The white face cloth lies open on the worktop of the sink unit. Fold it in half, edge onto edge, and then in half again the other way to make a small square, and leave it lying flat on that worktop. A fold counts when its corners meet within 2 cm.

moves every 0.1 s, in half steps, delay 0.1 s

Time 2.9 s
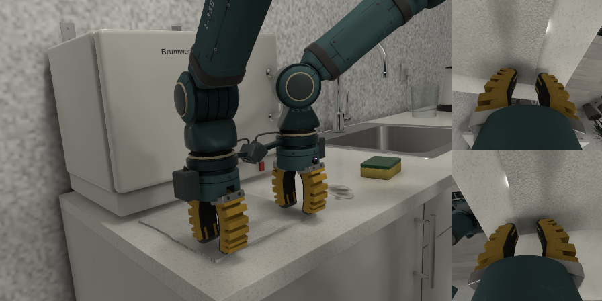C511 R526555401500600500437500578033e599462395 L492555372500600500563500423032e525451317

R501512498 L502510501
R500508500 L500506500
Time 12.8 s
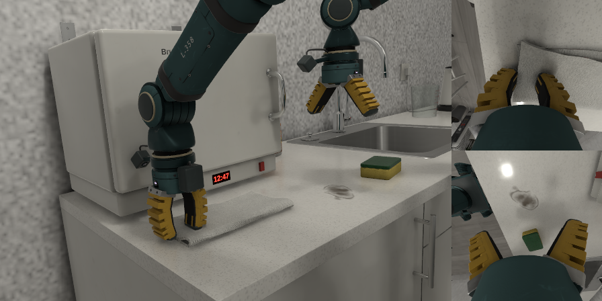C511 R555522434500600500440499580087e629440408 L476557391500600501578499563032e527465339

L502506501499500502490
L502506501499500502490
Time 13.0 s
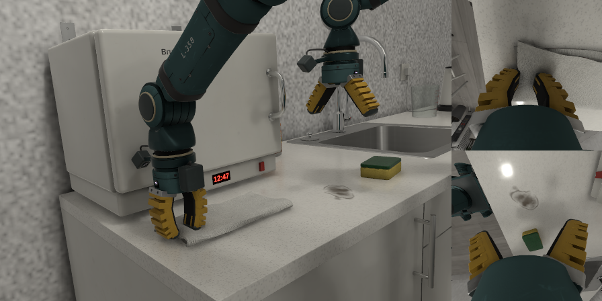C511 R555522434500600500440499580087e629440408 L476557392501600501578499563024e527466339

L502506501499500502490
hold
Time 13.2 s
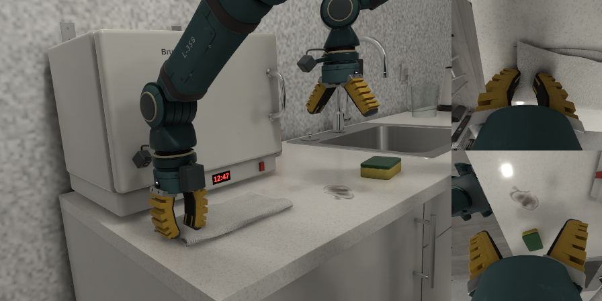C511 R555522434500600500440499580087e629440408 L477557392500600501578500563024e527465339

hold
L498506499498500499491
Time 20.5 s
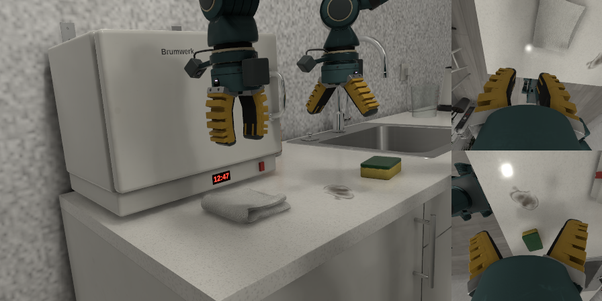C511 R555522434500600500440500580087e629440407 L502521387501600500580500560036e545433326

hold
hold
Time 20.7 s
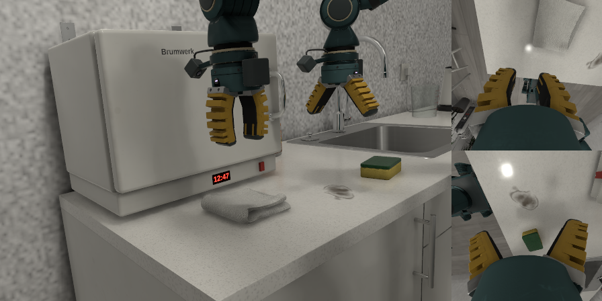C511 R555522434500600500440500580087e629440408 L502521387501600500580500560036e545433326

hold
hold
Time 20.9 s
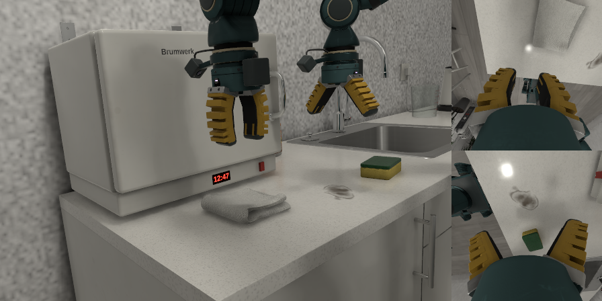C511 R555522434500600500440500580087e629440408 L502521387501600500580500560036e545433326

hold
hold
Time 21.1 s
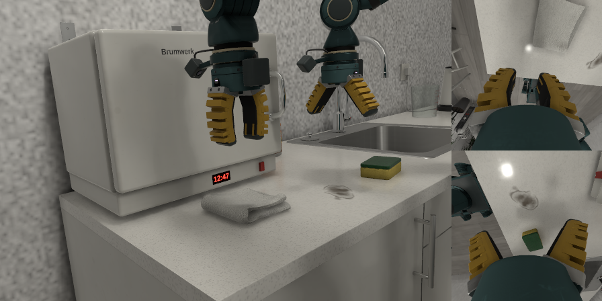C511 R555522434500600500440500580087e629440408 L502521387501600500580500560036e545433326

done
